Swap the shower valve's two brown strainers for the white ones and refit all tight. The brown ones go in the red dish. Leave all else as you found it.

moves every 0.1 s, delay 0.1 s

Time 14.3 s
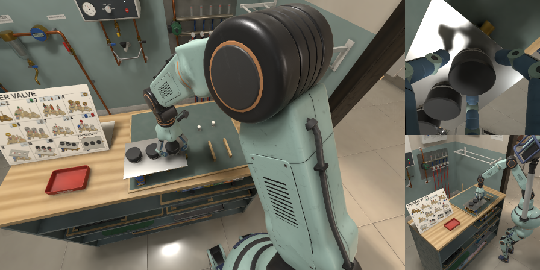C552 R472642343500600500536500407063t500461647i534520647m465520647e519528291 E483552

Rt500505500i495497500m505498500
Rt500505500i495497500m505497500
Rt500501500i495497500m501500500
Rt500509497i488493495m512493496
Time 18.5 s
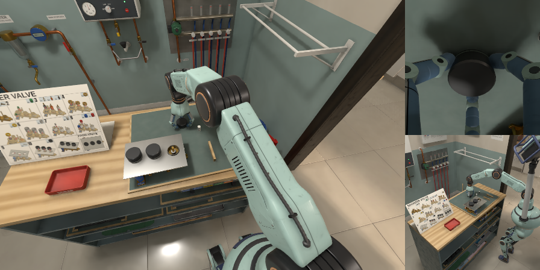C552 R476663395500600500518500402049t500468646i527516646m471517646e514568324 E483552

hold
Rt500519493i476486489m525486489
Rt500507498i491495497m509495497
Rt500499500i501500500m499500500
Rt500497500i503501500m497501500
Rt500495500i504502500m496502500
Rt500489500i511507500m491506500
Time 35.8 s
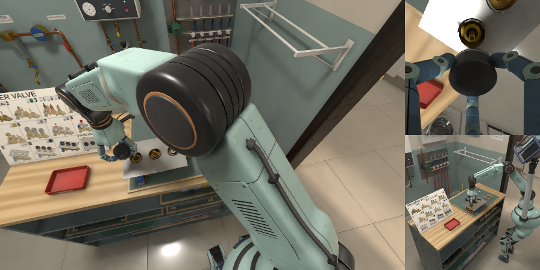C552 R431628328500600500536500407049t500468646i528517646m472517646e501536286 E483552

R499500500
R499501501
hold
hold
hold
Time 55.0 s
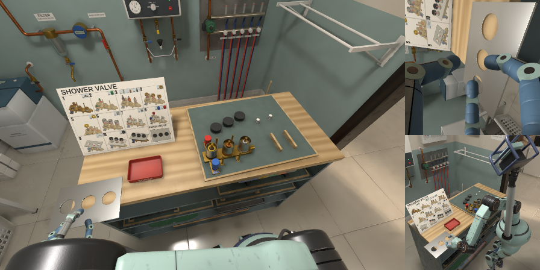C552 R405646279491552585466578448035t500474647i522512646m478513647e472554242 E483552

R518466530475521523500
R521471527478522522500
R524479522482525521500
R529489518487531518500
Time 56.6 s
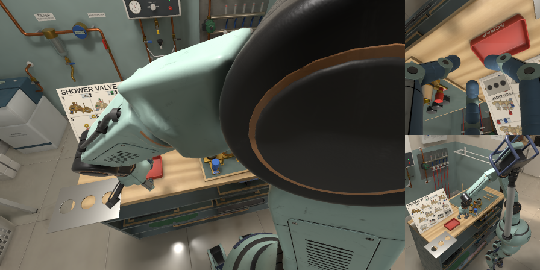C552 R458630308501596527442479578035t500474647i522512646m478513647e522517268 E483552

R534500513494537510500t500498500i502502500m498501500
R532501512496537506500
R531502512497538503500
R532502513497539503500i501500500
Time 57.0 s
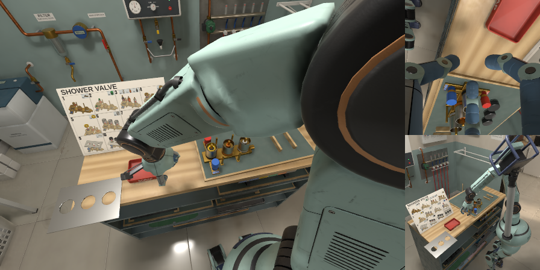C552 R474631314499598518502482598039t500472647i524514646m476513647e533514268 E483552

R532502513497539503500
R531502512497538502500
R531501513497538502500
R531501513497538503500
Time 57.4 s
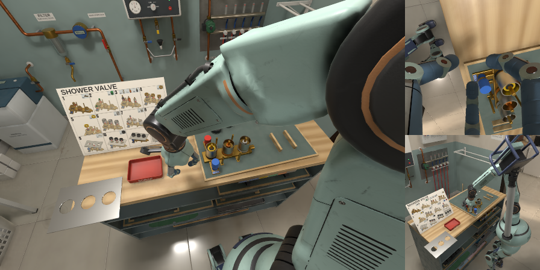C552 R486631319503599513552487585040t500472647i524514646m476514647e536514269 E483552

R531502512497538503500
R532502512497539502500
R532502513497539502500
R531502513497538503500
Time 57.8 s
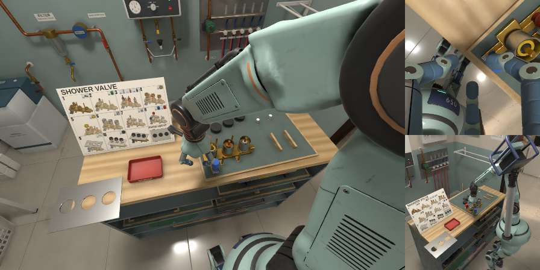C552 R500632324503600506590494542040t500472647i524514646m476514647e540513269 E483552

R530506512497536503500
R527514510498533502500
R519521507499523501500
R509524503499510500500
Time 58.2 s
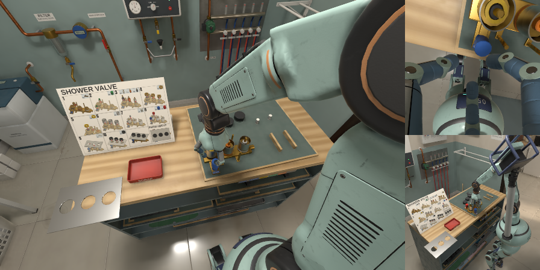C552 R513635329500600500599500490040t500472647i524514646m476514647e541514272 E483552

R503519501
hold
R500502500
hold
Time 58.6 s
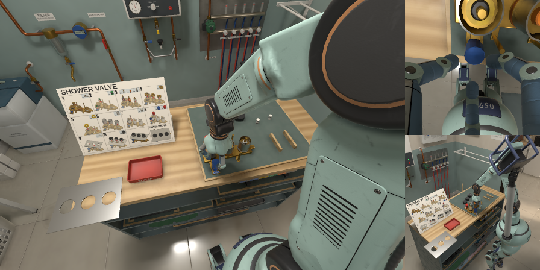C552 R515643330500600499598500481040t500472647i524514646m476514647e540516278 E483552

hold
R500508503
R501517505
R501521504
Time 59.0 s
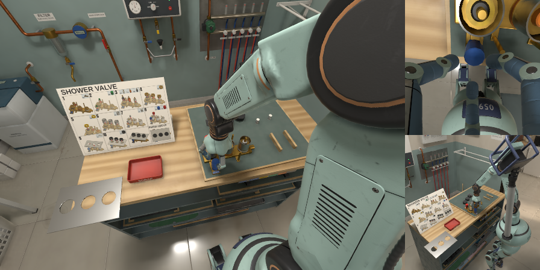C552 R515644330500600499598500481040t500472647i524514646m476514647e539517279 E483552

R501520501
R500512500
hold
Ri499502501
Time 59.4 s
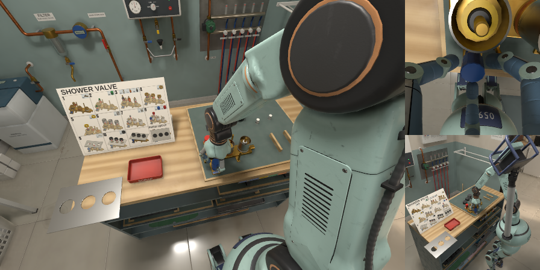C552 R515652331500600499598500481040t500472647i525512646m476514647e537520285 E483552

Rt500505500i495500500m505497499
Ri495499500m505497500
Rt500505500i494498500m505497500
Rt500505500m504498500
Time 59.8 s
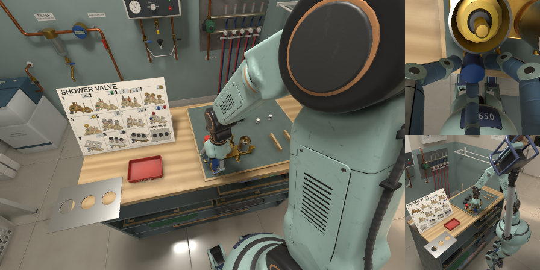C552 R515652331500600499598500481033t500476647i523512647m480511647e537520285 E483552

Rt500505500i494498500m501500500
Rt500499500i494498500
Rt500502499i497500499m502499499
Rt500514494i482492491m518489491
Rt500527486i469484478m532482478
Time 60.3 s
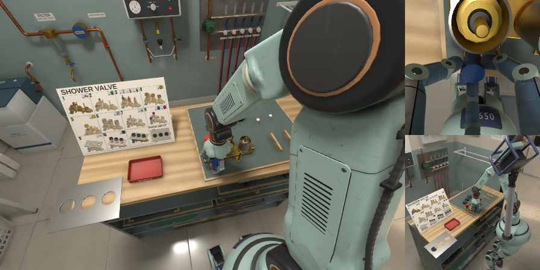C552 R515652331500600499598500481029t500478647i520510648m481511647e537520285 E483552

Rt500534479i460479467m539477467
Ri461480468
Rm537477468
Rm536477469
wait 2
R501499500500498500500
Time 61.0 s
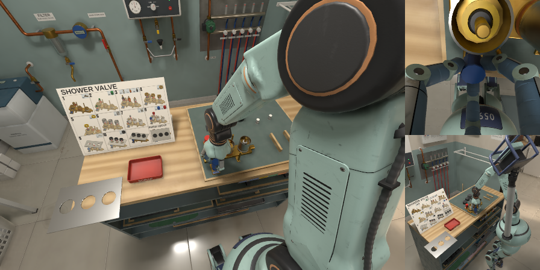C552 R515652331500600499598500481024t500480646i519509646m483511646e537520285 E483552

R501499500500495500500
R501499500500494500500
R501499500501493500500
R501498499501493500500
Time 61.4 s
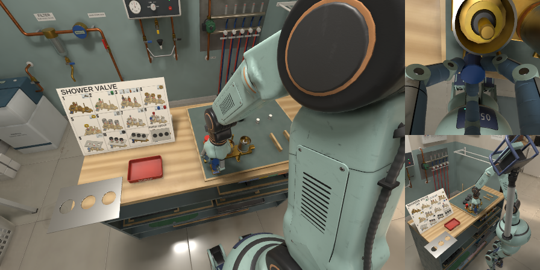C552 R515652331500600499599500487024t500480646i518509646m482510646e537520286 E483552

R500499499500493500500
R500499499500493500500
R501498499500493500500i464477469m538480469
R501498499500493500500
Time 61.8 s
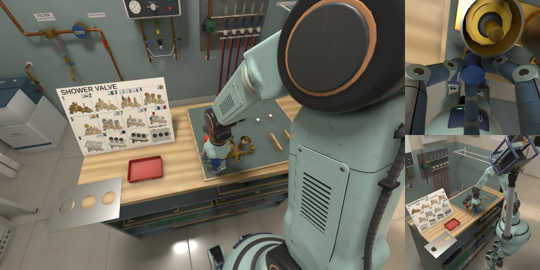C552 R515652331500600500600500497024t500481646i517511646m481508646e537520285 E483552

R500499499500493500500i466476470m540482469
R500499499500493500500
R501498498500493500500
R501498498500492500500t500531480i467474470m541483468
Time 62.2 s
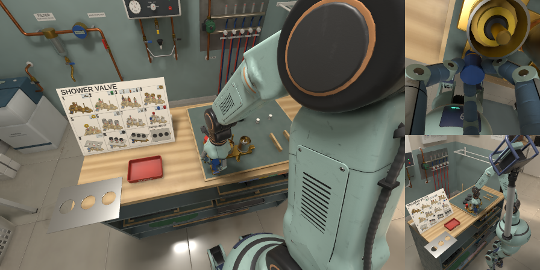C552 R515652332500600499600500506024t500481646i516512646m480507646e537520285 E483552

R501499498500492500500
R501498498500492500500i468473470m542485468
R501498498500493500500
R501498498500495500500
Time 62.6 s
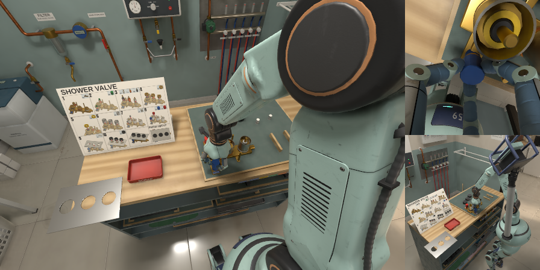C552 R515652332500600499599500516024t500481646i516511646m480507646e537520285 E483552

hold
hold
hold
Rt499531480i468473470m542485468
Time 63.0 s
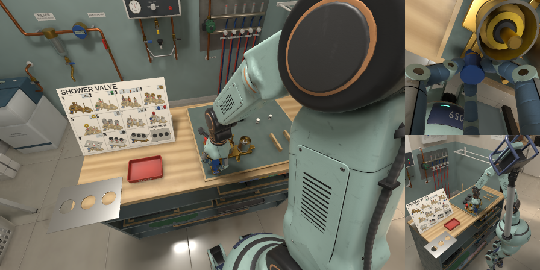C552 R515652331500600499598500520024t500480646i517510646m481508646e537520285 E483552

hold
hold
Rt500517492i481486488m523490488
Rt500501500i498502500m498498500
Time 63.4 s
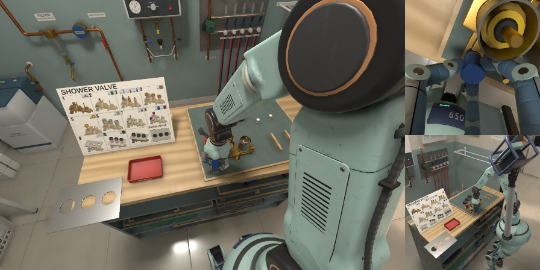C552 R515652331500600499598500520024t500480646i519508646m484510646e537520285 E483552

R500499500t500498500i499503500m496499500
Rt500496500i501503500m495500500
Rt500494499i503504499m494502500
Rt500494499i504504499m495503500
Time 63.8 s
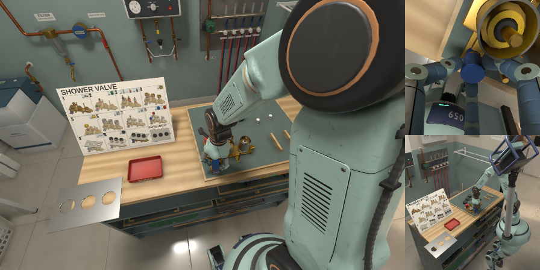C552 R515652331500600499598500521031t500476647i521511647m479510646e537520285 E483552

Rt500497500m497503500
Ri502501500
R500500500500506500500m500501500
R500500500500517500500
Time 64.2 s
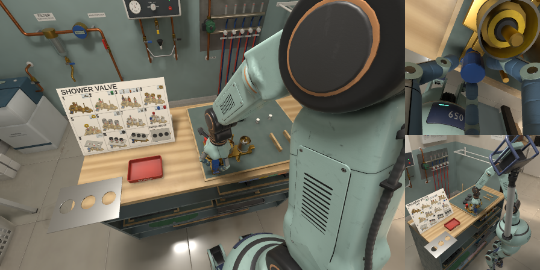C552 R515652331500600499598500519040t500472646i524514646m475513646e537520285 E483552

R500500500500524500500
R500500500500526500500
R500500500500520499500
R500500500500510499500
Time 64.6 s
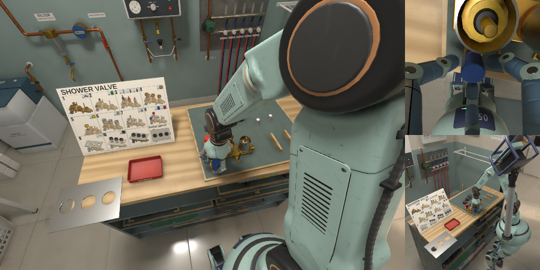C552 R515652331500600499599500486040t500472646i525514646m475514646e537520285 E483552

R500500500
Ri499501501
Rt500504500i496499500m504498500
hold
Rt500504500i495499500m504498500
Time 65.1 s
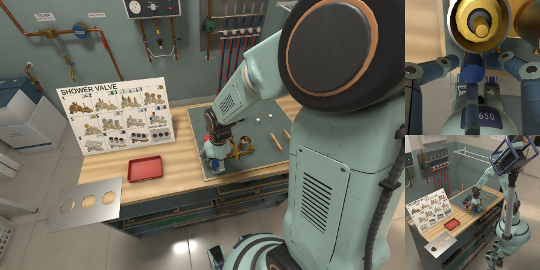C552 R515652331501600499598499481039t500473646i525513647m476513646e537520285 E483552

Rt500504500i495499500m504498500
Rt500504500i495499500m504498500
Rt500499500i494499500m504498500
Rt500499500i494499500m500501500
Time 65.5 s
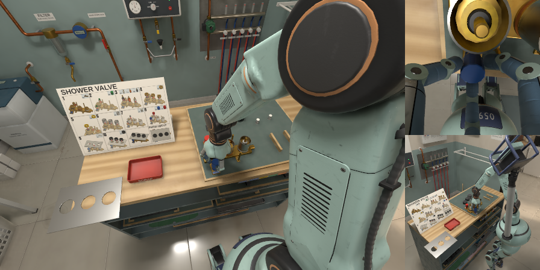C552 R515652331501600499598499481030t500478647i522511647m480511647e537520285 E483552

Ri493498500
Rt500507498i490496496m509495496
Rt500520491i475488485m525485486
Rt500530483i463481471m536479472
Rt500532480i461480467m538478468
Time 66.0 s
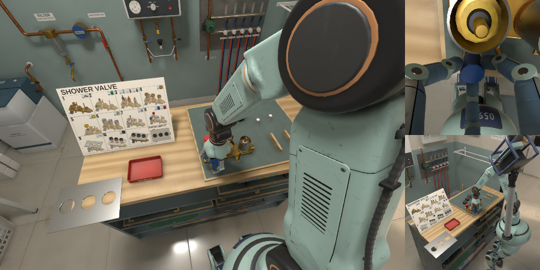C552 R515652331501600499598499481026t500479646i519508647m482510646e537520285 E483552

hold
R500498500500499501500t500530481
R500498500500496501500
R500498499500494500500t500528483i464481471m535480472
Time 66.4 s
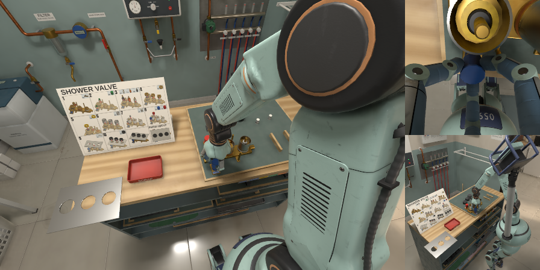C552 R515652331500600499598499482024t500480646i518508646m483510646e537520285 E483552

R500498499500493500500t500522488i470484479m530483480
R500498499500493501500t500524486i468483477m532483477
R500498499500493501500t500527484i466480473m536481473
R500498499500493500500t500530481i463478468m539480468
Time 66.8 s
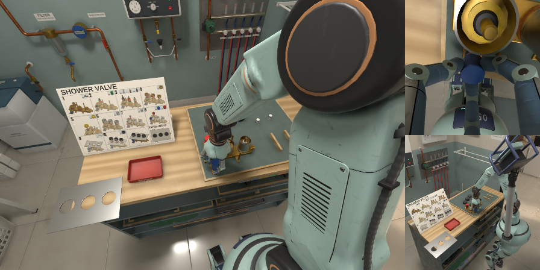C552 R515652331500600499600500492024t500480646i518510646m482509646e537520285 E483552

R500498499500493500500
R500498499500493500500
R500498500500494500500
R500498500500493500500
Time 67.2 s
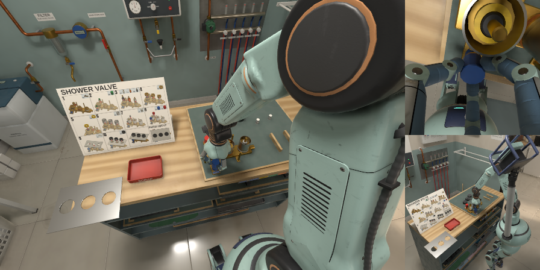C552 R515652331501600499600500501024t500480645i518508646m483510646e537520285 E483552

R500498500500493501500t500528483i464481472m535480472
R500498500500493501500t500523488i470484479m530484479
R500498500500493500500t500521489i472485481m529485481
R500498500500493500500
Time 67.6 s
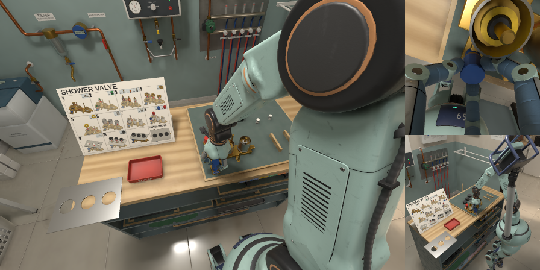C552 R515652331500600499599500511024t500480646i518509646m483510646e537520286 E483552

R500498500500494500500
R500498500500495501500
hold
hold
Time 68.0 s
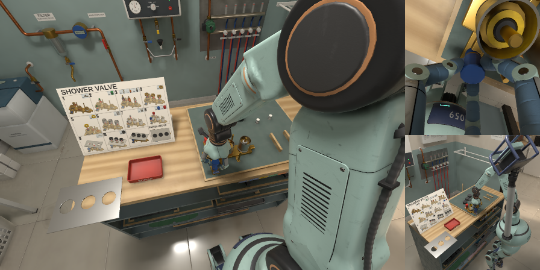C552 R515652331500600499598500520024t500480646i519509646m483510646e537520285 E483552

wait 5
R500497500
hold
Rt500523487i470483479m531484478
Rt500526485i467482475m534482474
Rt500529482i464480471m536480470
Rt500524487i469483479m530483478
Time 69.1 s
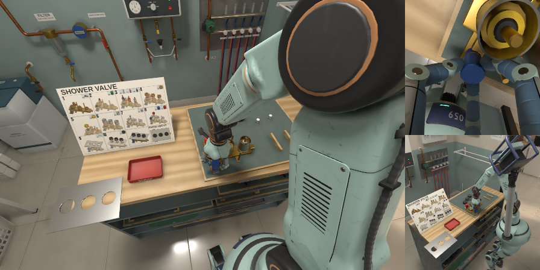C552 R515652331500600499598500520024t500480646i519508646m483511646e537520285 E483552

Rt500508497i489494495m512494495
Rt500499500i501501500m499500500
R500497500t500497500i503502500m497502500
Rt500495500i504502500m496502500
Rt500494499i505504499m495503499
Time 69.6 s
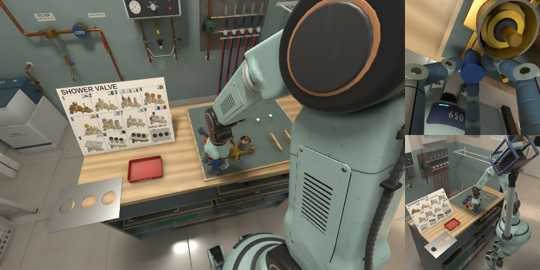C552 R515652331500600499598500521030t500477646i521510647m481512647e537519285 E483552

Rt500496500i503503500m495502500
Rm497501500
R500499499t500500501i500501500
R500491499
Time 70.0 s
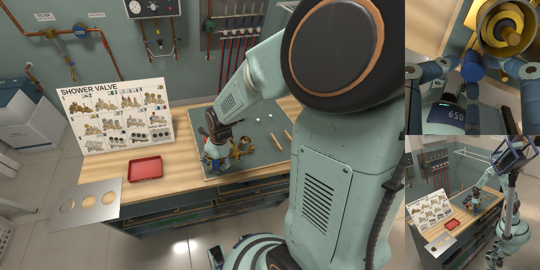C552 R515651331500600499598500521040t500472646i525513647m476514646e537519285 E483552

R499483500
R499484500
R499490500500501499500t500506500i495497500m505497500
R499496501500509499500t500512500i489494500m510494500
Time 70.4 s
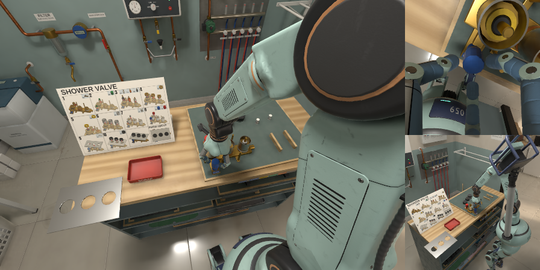C552 R515646331500600499598500521040t500472647i524514647m476514646e539517281 E483552

R499499501500517500500t500512500m510494500
R500500500500521500500t500506500i492496500
R500500499500521500500t500510496i488493494m512493494
R500500500500521500500t500503500i496498500m504498500
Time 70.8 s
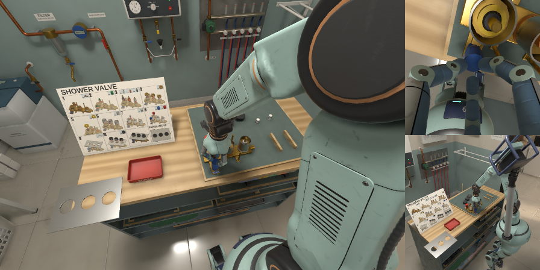C552 R515645331500600499600500500017t500484647i515508647m485509647e539517280 E483552

R500500500500521500500t500510495i488493493m511493493
R500500500500521500500t500499502i502502503m498501503
R500500500500521500500t500507497i492495495m508495496
R500500500500521499500t500496502i504502502m496503503
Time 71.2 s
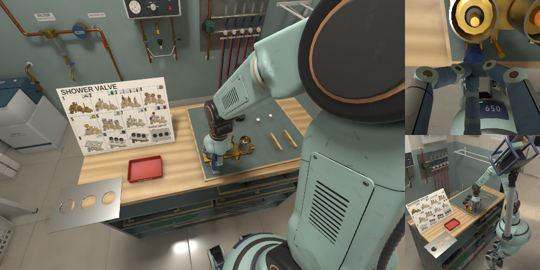C552 R515645331500600499595500468001t500491644i507504644m493504643e539517280 E483552

R500500500500521499500i504502502m497502502
R500500500500521500500t500496502
R500500500500522500500
R500500500500522500500
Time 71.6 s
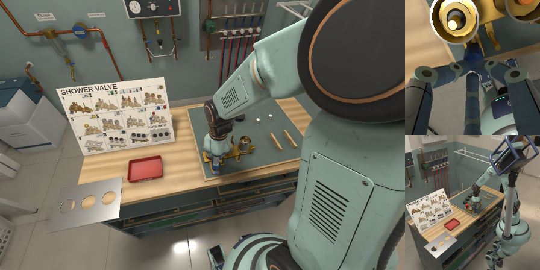C552 R515645331500600499578499437008t500487646i510506646m490506646e539517280 E483552

R500500500500520500500
R500503500500512500500
R500507500
R500509500
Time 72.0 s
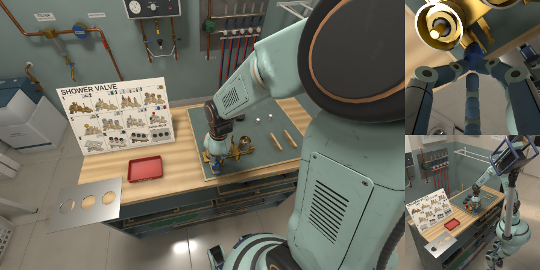C552 R515645331500600499561499421009t500487647i511506646m490506646e539517281 E483552

R500508500
hold
hold
R501504499
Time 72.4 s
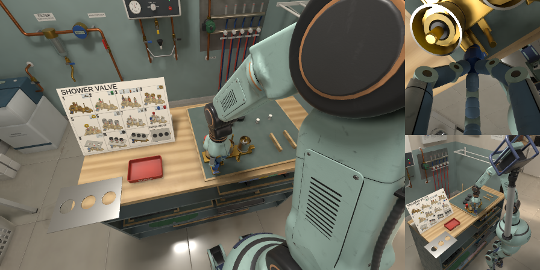C552 R515648332500600500561500421008t500488646i511506646m490506646e538518282 E483552

R501505499500496499500
R501505499500477499500
R501505499499456500500m499501501
R500505500499446500500i501500501
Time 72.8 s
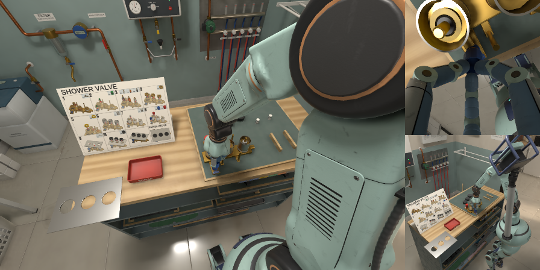C552 R515648331500600500577500437008t500487647i510506646m489505646e538518282 E483552

R500505500499444500500
R500505500499443500500t500501500m499503501
R500505500499443501500i502500501
R500505500500444501500i502500502
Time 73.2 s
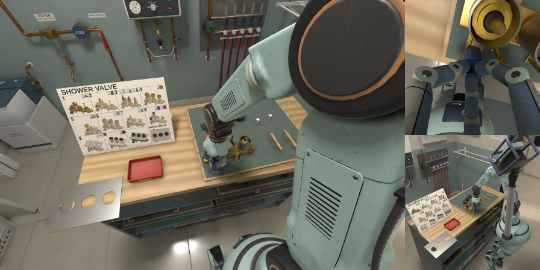C552 R515648331501600500599499514008t500487647i509507646m489505646e538518283 E483552

R500505500500444501500i503500502m500504502
R500505500499442500500
R499505501499443500500i504499502
R499505501499443501500
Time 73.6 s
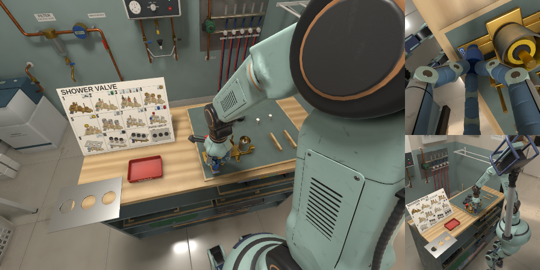C552 R515648331501600500557500582008t500487647i509507646m489505646e538518282 E483552

R499505501500443501500m501505501
R498505500500443501500t500501499i505499502m501505502
R498505500499444500500
R498505501499443500500i506500502m501506502
